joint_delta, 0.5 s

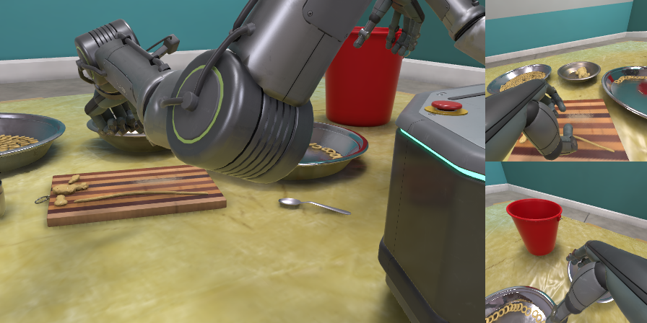R joints 28 -1 105 -34 -108 84, 673 -281 282, 40 13 -91, 10 -99 -10, 114, tips 18 -13 147, 25 124 148, 5 125 149, -15 125 145, -33 123 122. L joints 14 23 86 45 -55 8, 672 319 135, 11 -45 -89, -99 -4 -11, 16, tips 20 -31 128, 21 -79 130, 7 -52 89, -12 -48 79, -25 -46 71. Torso joints 130. Camera -161 684 386, 78 -54 -31, -57 -82 1

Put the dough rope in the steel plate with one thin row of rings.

R500500501500500500500 L587498246729487108499t500500500i499499500m500500501r500500500l500500500
